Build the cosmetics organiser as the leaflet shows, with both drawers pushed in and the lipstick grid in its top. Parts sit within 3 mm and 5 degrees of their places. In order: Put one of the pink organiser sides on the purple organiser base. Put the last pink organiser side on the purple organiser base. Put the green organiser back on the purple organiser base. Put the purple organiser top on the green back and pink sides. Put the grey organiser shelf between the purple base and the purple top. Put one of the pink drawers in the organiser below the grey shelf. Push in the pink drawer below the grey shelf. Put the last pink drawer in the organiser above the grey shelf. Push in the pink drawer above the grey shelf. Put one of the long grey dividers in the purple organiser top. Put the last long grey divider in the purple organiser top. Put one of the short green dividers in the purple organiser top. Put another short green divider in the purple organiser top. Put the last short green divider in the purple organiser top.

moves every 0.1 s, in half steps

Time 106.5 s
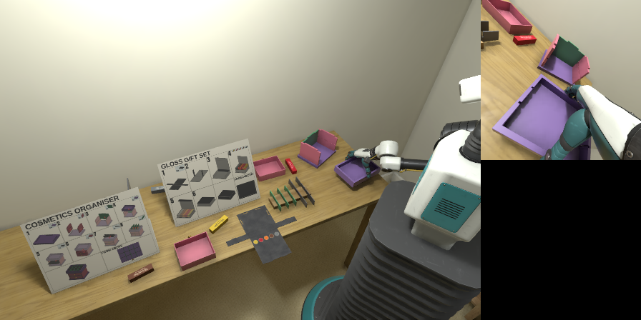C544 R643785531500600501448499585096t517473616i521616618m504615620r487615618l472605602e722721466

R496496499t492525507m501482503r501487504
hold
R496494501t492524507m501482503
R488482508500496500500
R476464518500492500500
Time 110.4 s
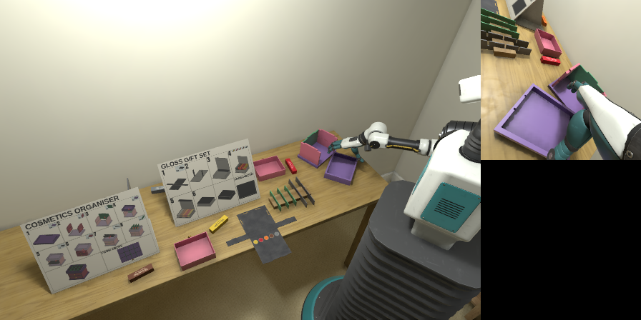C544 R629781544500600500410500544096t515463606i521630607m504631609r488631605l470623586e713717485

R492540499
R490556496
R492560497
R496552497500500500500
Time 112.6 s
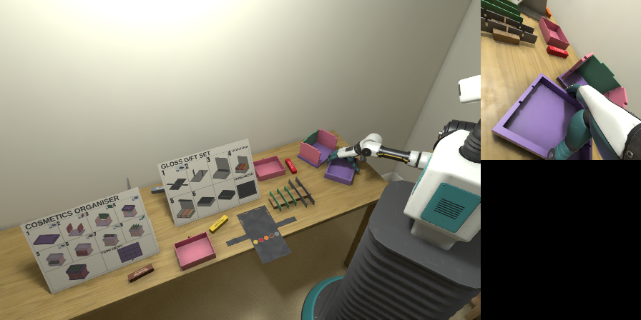C544 R628797544500600500410500544096t515464606i521620615m504617620r488619615l472604603e703728477

R500498498t500521513i500486505m500492500r500494502
R498492498t501532515i499480506m500488501r500493502
R498472498t500528512i499482506m500488502
R494452497t499530511i500476508m500481505r500493503l500497502
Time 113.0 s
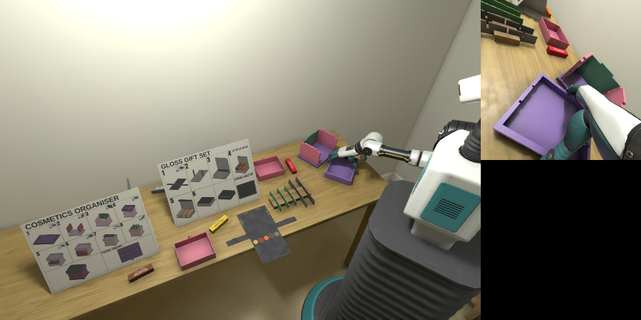C544 R629795544501600499410501545096t518474615i521617616m504617619r487617615l472611598e704727478

R494442497m501480505
R499452494t501534507i500480506m500487504r500498501l500494504
R498470498t501530502i499479505m500484502r500499501l500490506
R498500498t501530498i500482504m500486501r500499501l500488507
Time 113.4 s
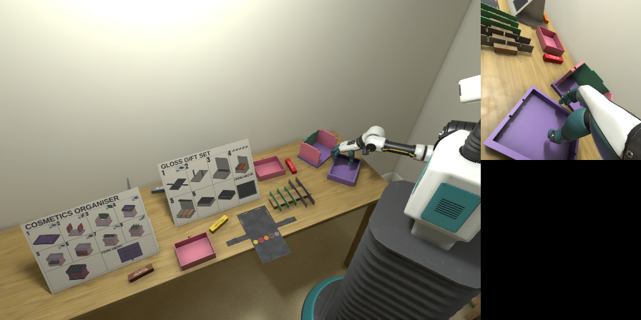C544 R628786543500600500410500545062t516514626i520588627m504594625r488611618l472604603e709723481

Rt500522497i500485500m500488499r500498501l500490505
R498504500t501520495i500484495m500486498r500498501l501488504
Rt503529485i500469489m500469495r500498501l500479502
Ri500474491m500471496r500498501l500471501
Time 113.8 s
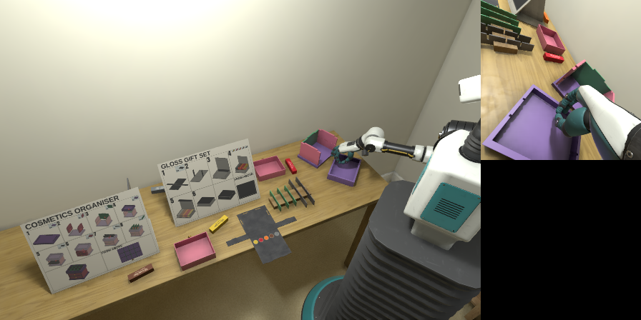C544 R628788544500600500410500545004t518546619i521560623m504570623r488608620l473584611e708723481

Rt497480505i500506502m500498502r500502500l499483500
Rt497483508i500504503m500503504r500492502l500503499
Ri500503502m500501503r500497502l500498499
Rt500498502i500498501m500496501r500497501l500492499
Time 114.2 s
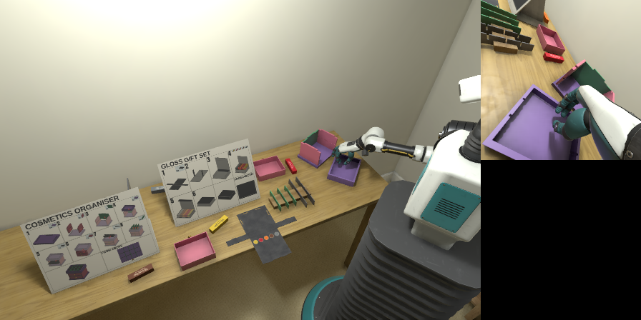C544 R628788544500600500410500545013t515532624i521561625m504560625r488604622l472568609e708723481

Rt500503500i500496500m500495500r500495500l500494499
Rt500504500i500496500m500495500r500496500l500494500
Rt500504500i500495500m500494500r500495500l500495500
Rt500503500i500496500m500495500r500495500
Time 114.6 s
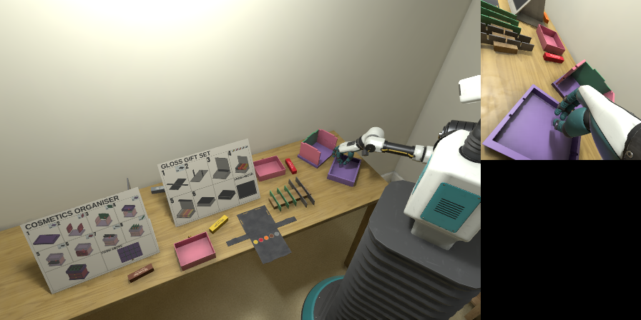C544 R628788544500600500410500545003t515537625i521556625m504554626r488598622l472559609e708723481

Rt500504500i500495500m500496500l500494500
R501494496t500492500i500509500m500512500r500470500l500508500
R507488493t500479500i500518500m500520500r500482500l500517500
R514482490t500468500i500533500m500530500r500501499l501526501
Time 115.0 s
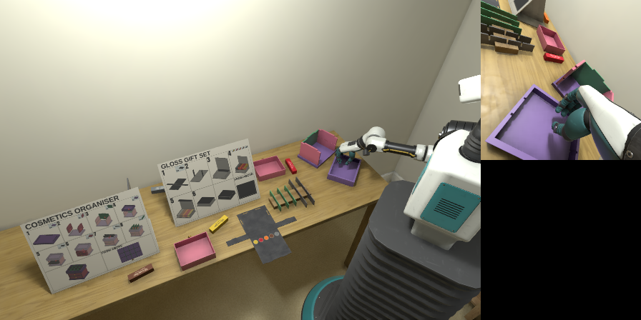C544 R629786543500600500410500545028t515524625i521567626m504567626r488576622l472570610e710722481

R516480489500502498500t500464500i500538500m500537500r500524499l500530497
R514484488t500466496i500539495m500535498r500526499l497533489
R507490493t500469491i500534487m500538488r500534489l498533481
Rt500471485i499524486m500529485r500529485l499527479
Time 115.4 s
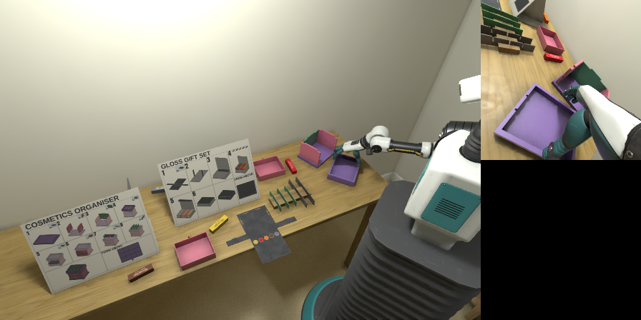C544 R632784541501600500411500545096t515481620i521616618m504615619r488615616l470613596e714718482

Rt499478485i500515489
Rt499489491i500511492m500511492r500509493l500507492
Rt500496495r500505496l499504496
hold
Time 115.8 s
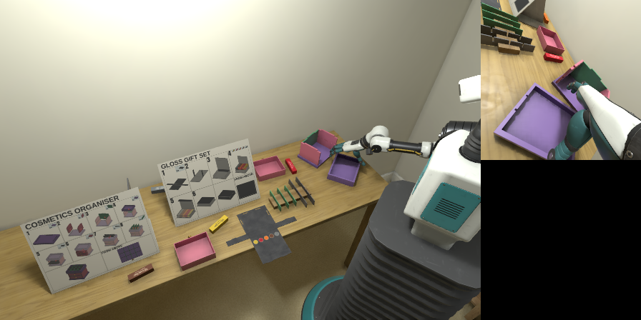C544 R632784541501600500411501545096t515464607i521629608m504630609r487629605l469625584e715718482

Ri500501499
Rt500499499
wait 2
R498514498500500502500
R498530498
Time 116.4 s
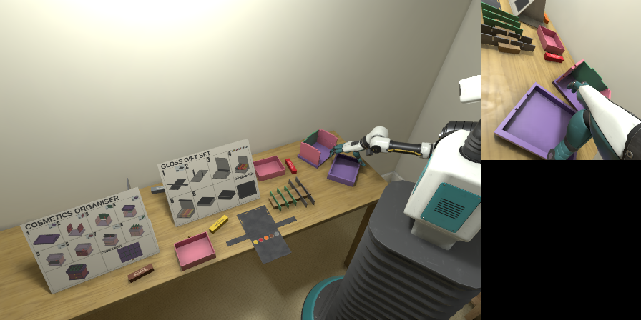C544 R632785541500600500411500545096t515464606i521630607m504631608r487630605l470624585e714718482

R498542500
R496544501
R498540500
R500530500
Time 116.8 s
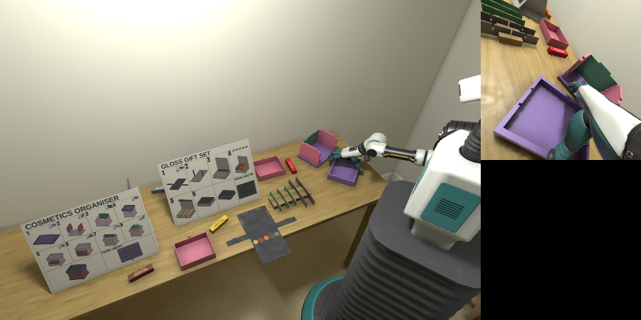C544 R632794541500600500411500545096t515464606i521630607m504631608r487630605l470624585e709725478

R500514498
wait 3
R498498500
hold
Rt500505505i500494505m500494505r500495504l502495506
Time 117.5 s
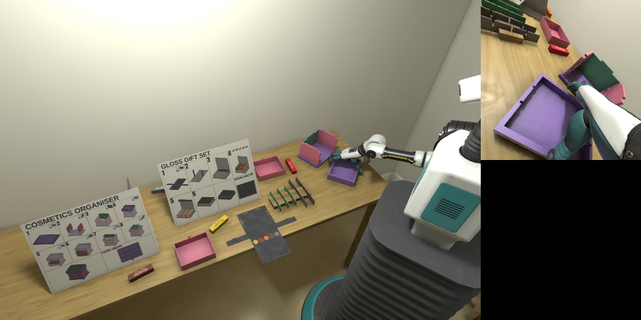C544 R632797541500600500411500545096t515464606i521630607m504631608r487630605l470624585e708726477

hold
Ri500494505m500494505r500496504l501495505
Rt500499499i500494504m500495504r500496504l501495505
Rt500498497i500494504m500495504r500496504l500496504
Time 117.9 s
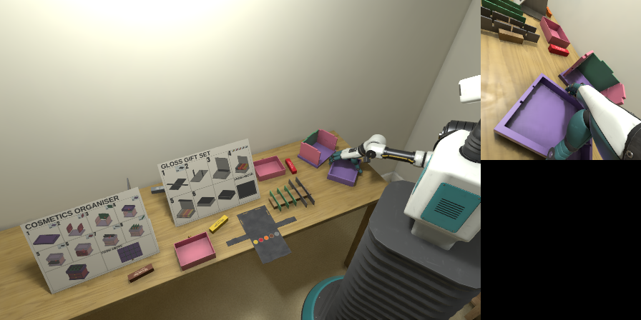C544 R632797541500600500411500545096t515467610i521623613m504624614r488626609l471618591e708726477

Ri500495504m500495504r500495504l500496504
Rt500499499i500498502m500495504r500494504l500495504
Ri500501499m500494504r500494504l500495504
R500498498m500494504r500495504l500495504
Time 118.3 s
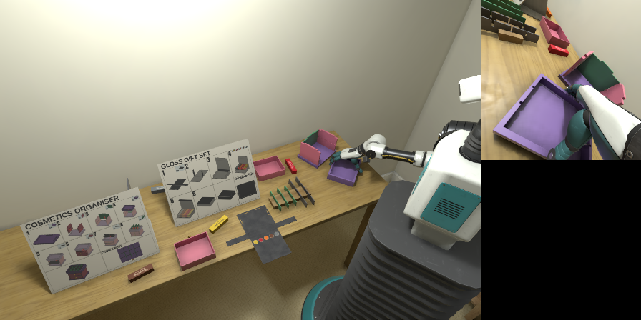C544 R632796542500600500411500545096t515465608i521620616m504617620r488618615l472611597e708726477

Rt500502501i500497502m500498500r500494504l500498502
Rt500507505i500493504m500498500
Rt500513508i500489505m500496500r500496501
Rt500516509i500489504m500494501r500494502
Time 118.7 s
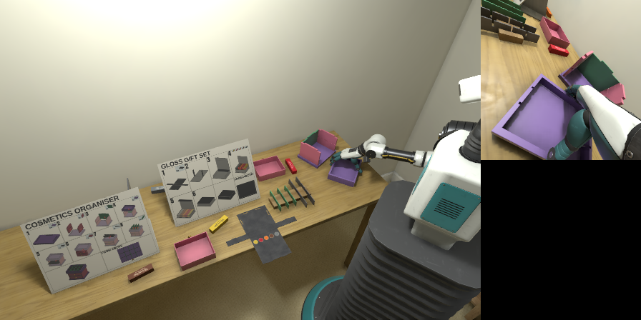C544 R632796542500600500411500545096t515468611i521616618m504615620r488615618l472609599e708726477

Rm500493501
Rt497508503i500487505m501490502r500492503
Ri500485506
Rt494504501m501488503r501490503
Rt493503501i500484507
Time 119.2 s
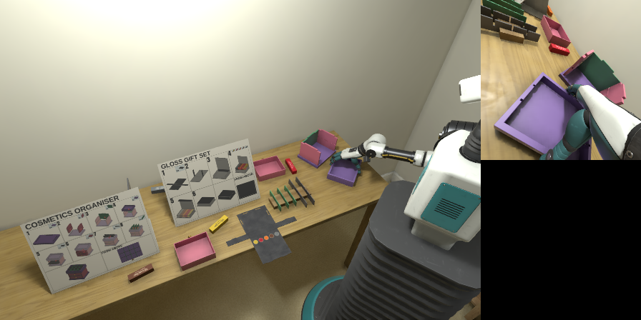C544 R632796541501600499411501545096t518475616i521619616m504618619r487617616l472608600e708726477

hold
Rt492502500i500483507m501487503r501491503
hold
hold
R498496498
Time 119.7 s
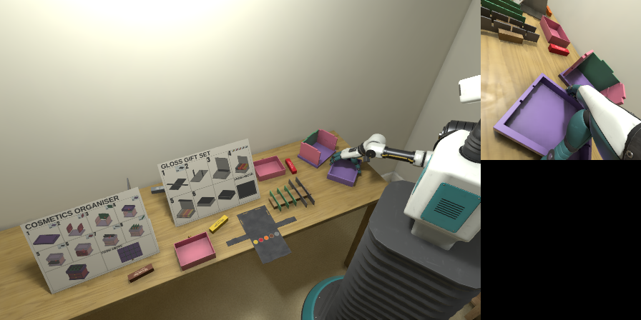C544 R632796541501600499411501546096t517473615i521618617m504617620r487617616l472608600e708726477

R498492498
R498488500t494503500i501484506r501491503
R498484500
hold
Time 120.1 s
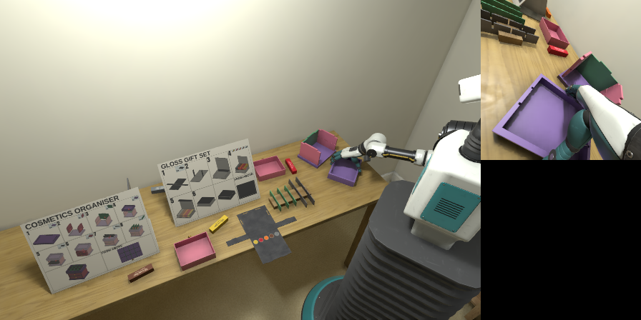C544 R632795542500600500411500545096t515473614i522615618m504615620r488615617l472608600e709725477

hold
hold
Rt498503500m500489502r501492503
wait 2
Rt499503501i499488504r500491503
hold
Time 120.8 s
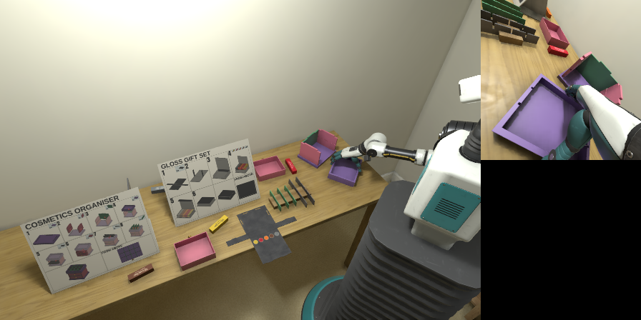C544 R632795542500600499411501545096t516474614i522616618m504615620r488615617l472608600e709725478

hold
R498492498
R501492496t501512506i499491504m500494502r500498501l500499500
R500490498t502516507i500493503m500497502r499502500l500496503
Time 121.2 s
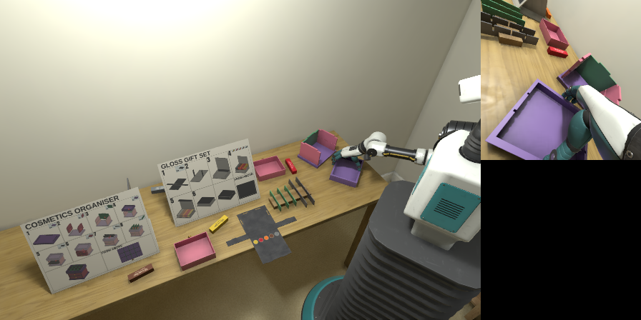C544 R632793541501600500411501545096t513477616i521606622m504606622r488607620l472608600e709724478

R500488500t502516507i500493503m500497502r499498502
R500490498t501515504i500492503m500495502r500499500l500497502
R498492498t500508502i500487504m500488502r500499500l500494504
R498492498t500505502i500491503m500491501r500496501l500491505
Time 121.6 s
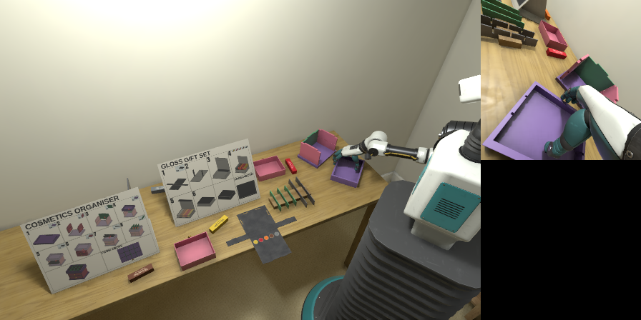C544 R632792542500600500411500545090t515494622i521599625m504600625r488608620l472602604e711723479

R498498498t500497500i500497501m500496500r500495502
Rt500497500i500499500m500499500l500496502
Rt500505502i500492499m500492500l500491503
Rt500508503
